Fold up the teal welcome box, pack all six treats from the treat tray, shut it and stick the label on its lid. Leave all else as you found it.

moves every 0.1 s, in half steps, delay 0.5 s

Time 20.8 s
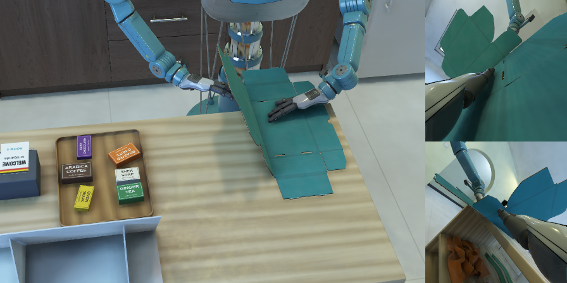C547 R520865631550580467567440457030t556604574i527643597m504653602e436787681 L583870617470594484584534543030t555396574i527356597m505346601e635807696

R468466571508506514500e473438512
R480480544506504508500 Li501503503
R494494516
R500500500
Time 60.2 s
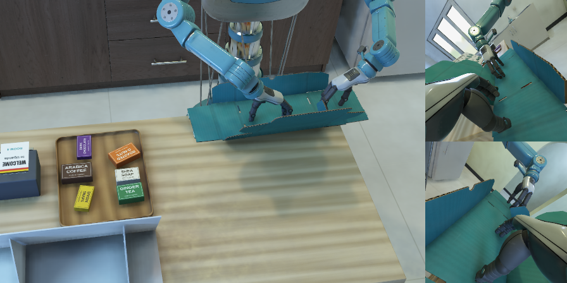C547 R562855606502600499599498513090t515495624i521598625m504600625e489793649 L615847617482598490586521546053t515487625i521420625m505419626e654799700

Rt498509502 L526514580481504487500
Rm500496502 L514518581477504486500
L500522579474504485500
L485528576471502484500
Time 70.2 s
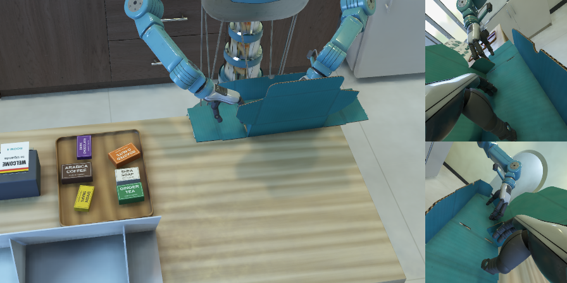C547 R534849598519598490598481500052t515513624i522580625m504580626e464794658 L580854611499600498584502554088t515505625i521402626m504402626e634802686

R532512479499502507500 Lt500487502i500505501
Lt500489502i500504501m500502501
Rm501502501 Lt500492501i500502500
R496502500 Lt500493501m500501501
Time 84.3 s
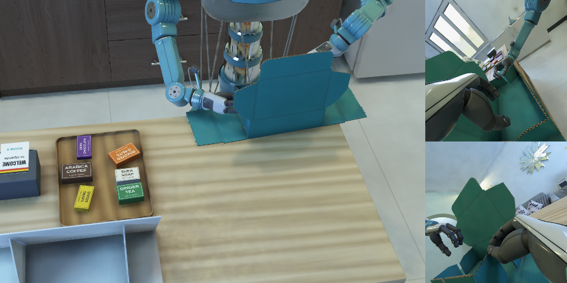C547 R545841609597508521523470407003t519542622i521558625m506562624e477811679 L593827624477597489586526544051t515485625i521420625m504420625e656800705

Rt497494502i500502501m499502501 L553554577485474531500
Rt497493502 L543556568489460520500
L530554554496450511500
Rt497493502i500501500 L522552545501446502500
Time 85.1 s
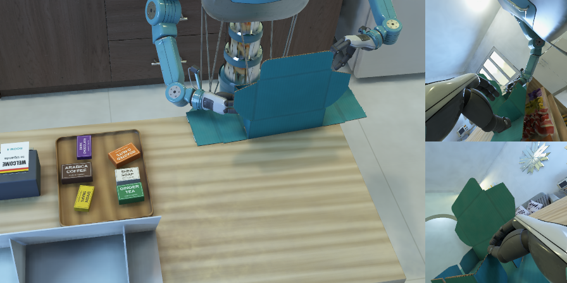C547 R545841609597508521523470407004t518542622i521559625m506563625e477811679 L618838655441567455553574541052t515487625i521420625m504420625e646804751

L514602498489470505500e450534452
L514604492487478506500e466538428
L510600489486480504500e477538412
L502578490490484502500
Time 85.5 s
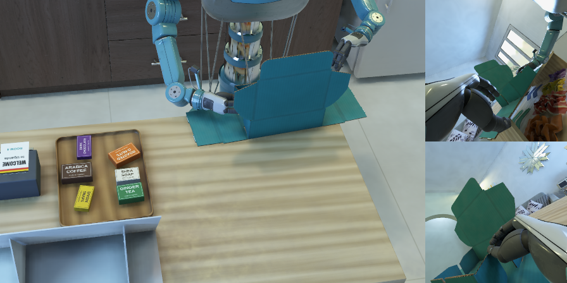C547 R545841609597508521523470407004t519542623i521559625m506563625e477811679 L623849662463568437534574559052t515487625i521420625m504419625e627805763

L500542496
hold
L500502500503500501500
hold
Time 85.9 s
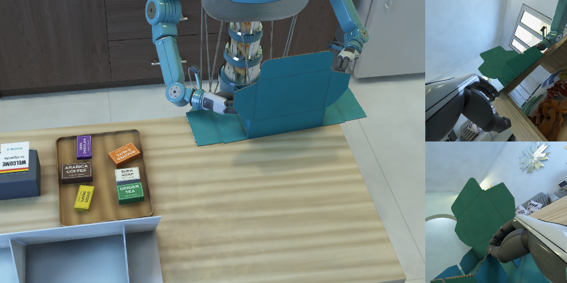C547 R545841609597508521523470407005t519541623i521559625m506563625e477811679 L626870661475560424519580557052t515487625i521420625m504419625e618813749

L498502496
L491500480500494500500
L483500457500490500500
L487500445502492499500
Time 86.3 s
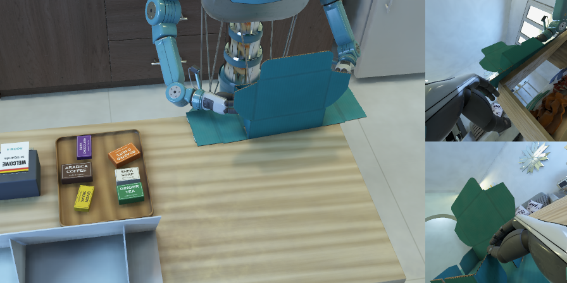C547 R545841609597508521523470407005t519541623i521559625m506563625e477811679 L627877660478557421515582555052t515487625i521420625m504419625e618815744

L498498446
L509480470
L514458492
L515446504500502500500
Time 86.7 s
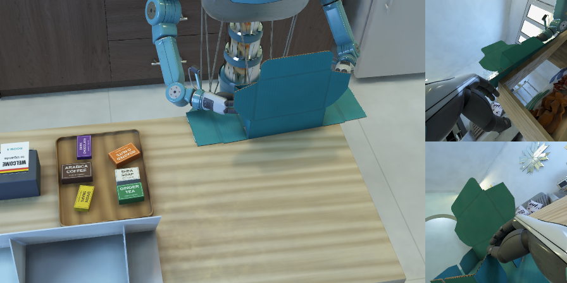C547 R545841609597508521523470407005t519541623i521559625m506563625e477811679 L625877656481557420513582556052t515487625i521420625m504419625e615815742

L512444503500506500500e515486544
L509442500500510500500e524486540
L504442498498512501500e528486534
Rm498501500 L498442495498516501500
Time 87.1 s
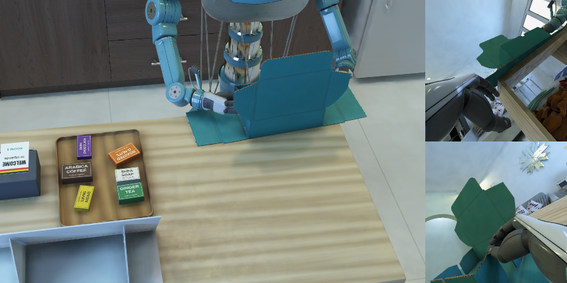C547 R545841609597508521523470407005t519541623i521559625m506563625e477811679 L626874649482558420512581557052t515487625i521420625m504420625e614816742

L496444491498520501500
Rt496494501 L495446485500526500500m499500500
Rt496496501i500499500 L493446479500530500500
Rt497497501i500498500m498499500 L490448476498532501500
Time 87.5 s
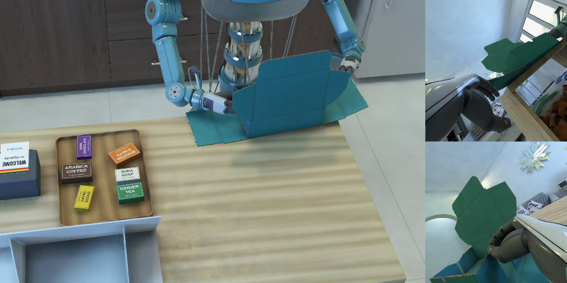C547 R545841609597508521523470407006t519541623i521559625m506564625e477811679 L628862650478558422515581556052t515487625i521420625m504420625e619813750

Rt497500500i500496499m498498500 L485454476498532501500m500499500
Rm498497499 L485458472500534500500
Rt497499500i500499499m498497499 L485458470500534500500e565488454
Rt497496501i500501500m498498499 L480462469502536499500e558488448
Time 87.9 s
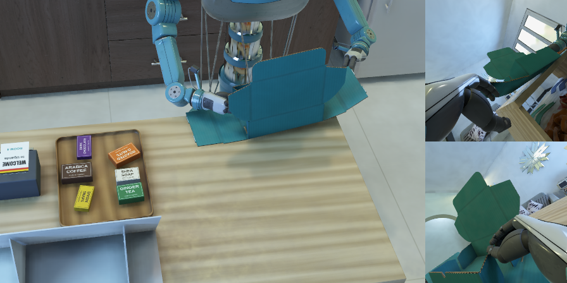C547 R545841609597508521522470407007t519541623i521559625m506565625e477811679 L626849647464558427525581552052t515487625i521420625m504420625e629810752

L473468468502536499500i500498500e547492442
L469472464503534497500
Rt497496501 L470472461503534497500
L467476460503534497500
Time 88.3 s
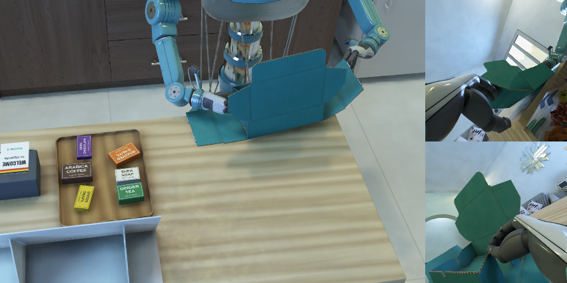C547 R545841609597508521523470407002t519543622i521556624m506563624e477811679 L622839643447557437537582544051t515487625i521421625m504420625e641808744

L463484460503534497500i500497501
L460488459504534494500
Rt497497501 L456492458503534492500m501500500
Rt497498500i500499499m498499500 L451500463503526492500
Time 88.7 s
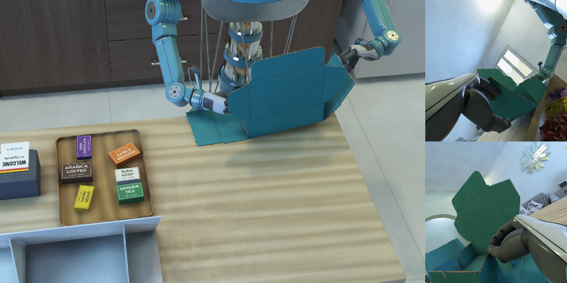C547 R545841609597508521523470407002t519543622i521557624m506563624e477812679 L616834637436559451547581535052t515487625i521421625m504419625e650807731

Rt497499500i500498499 L450506470502518495500i500500499
Rt497500500i500497499 L464508483503510497500i500501500m500497501
Rt498504499i499496499m499497499 L481506491i500500499m500496501
Rt500506498i499496499m499496499
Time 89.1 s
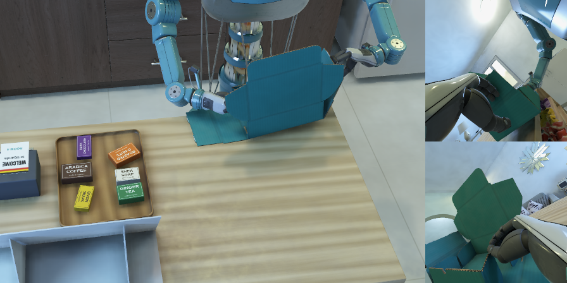C547 R545841609597508521522470407003t519542622i521557624m506564624e477811679 L609830630428562470557578524052t515487625i521419626m504421625e651805712

Rt500504499m499497500
Rt500501500i500498499m499499500 Lm499497500
Rt500498501i501500500 L500504500i500500501
Rt499496501i500501500m499501500 L512506508498496501500m499497500
